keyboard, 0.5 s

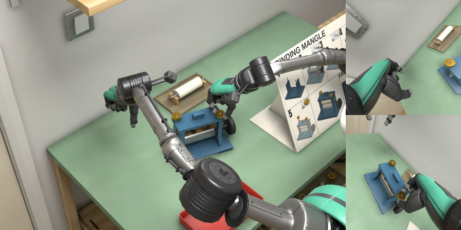R 143 1014 1043, 1 100 0, -80 1 60, 12, tips 15 28 124, 16 64 125, 7 45 62, -10 43 56, -22 42 51. L -114 955 971, 0 100 0, 43 0 -90, 32, tips 15 -15 124, 15 -79 125, 6 -44 74, -10 -40 66, -22 -39 60. Base. Camera 1967, 0 70 71, 100 -1 0

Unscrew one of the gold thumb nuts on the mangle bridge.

R> a1 f1 q3 z4 thumb 1 -13 3 index -2 13 3 L> x1
